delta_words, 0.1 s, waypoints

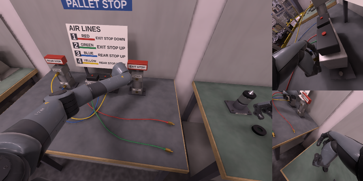R 428 348 206, 0 100 0, -21 -1 98, 15, tips 17 24 108, 26 68 109, 6 44 75, -13 40 67. L -195 579 587, 0 99 12, 98 -3 21, 3, tips 17 -32 107, 25 -58 109, 6 -45 63, -14 -43 56. Base. Head 14 44. Camera 617, 0 69 72, 100 0 0

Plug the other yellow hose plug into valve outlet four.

R away 1 tipaway 0 open 1t500500500i501499500m500500500r500500500 L up 1 away 1 tipaway 1 close 3t503488494i499512494m500500500r500500500 B500500500 E499500
